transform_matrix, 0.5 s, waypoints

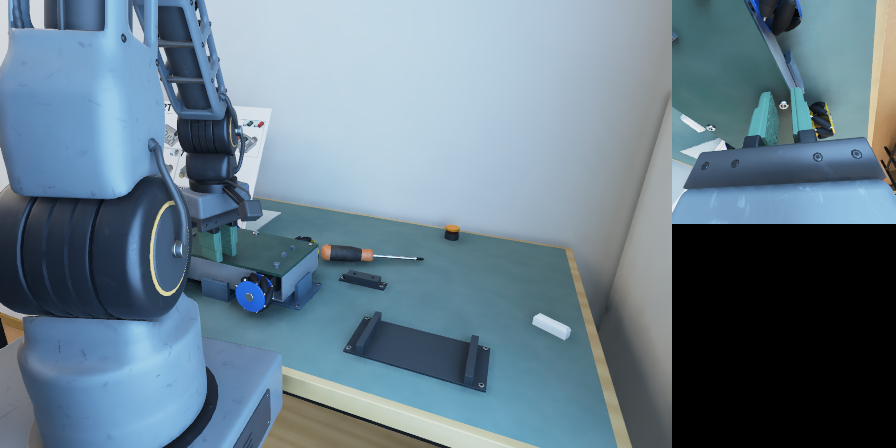R 354 73 82, 2 0 -100, -93 36 -2, 18. Base. Camera -190 -256 362, 91 23 -35, 26 -97 3
matrix: -0.358 -0.934 0.022 0.354 -0.934 0.358 0.001 0.073 -0.009 -0.020 -1.000 0.082; gripper: 0.018
base: 0.000 0.000 0.000

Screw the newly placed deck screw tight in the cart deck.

matrix: 0.729 -0.685 0.017 0.354 -0.685 -0.728 0.012 0.073 0.004 -0.020 -1.000 0.082
